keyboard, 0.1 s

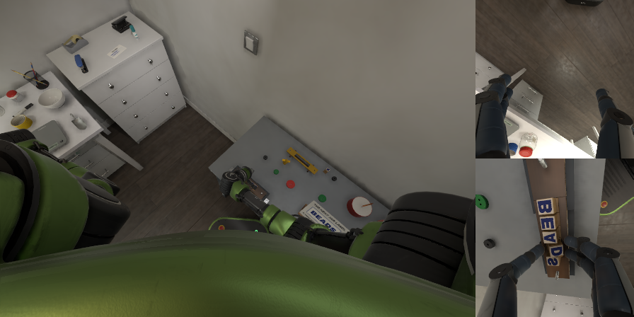R 43 960 285, 12 98 12, -69 17 -71, 30, tips 0 -25 146, 12 23 146, -12 23 147. L -719 767 215, 0 100 0, -8 0 -100, 126, tips 0 75 145, 12 -74 147, -12 -74 147. Base. Camera 1029, 0 92 39, 100 0 0

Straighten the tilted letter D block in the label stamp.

R> x9 thumb 0 1 0 middle 0 -1 0
